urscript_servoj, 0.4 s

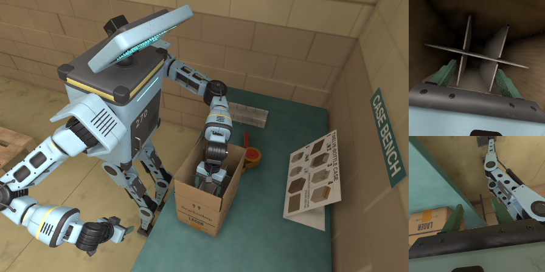R joints -48 44 32 124 88 -74 90, 140 -376 107, 5 57 -82, -100 9 0, 60. L joints 88 -5 -95 72 85 -68 -21, 423 -154 191, -3 -27 -96, -99 12 0, 85. Torso joints 505. Base. Camera 550 -669 1070, -20 67 -72, 95 32 4
servoj([-0.8354, 0.7648, 0.5565, 2.1632, 1.5280, -1.2850, 1.5668]) # right
rq_move(116) # right
servoj([1.5398, -0.0841, -1.6501, 1.2516, 1.4821, -1.1832, -0.3604]) # left
rq_move(59) # left
set_torso([0.505])
set_base([0.000, 0.000, 0.0000])

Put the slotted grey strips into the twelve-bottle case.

servoj([1.5620, -0.0821, -1.6343, 1.2673, 1.4915, -1.2086, -0.3481]) # left
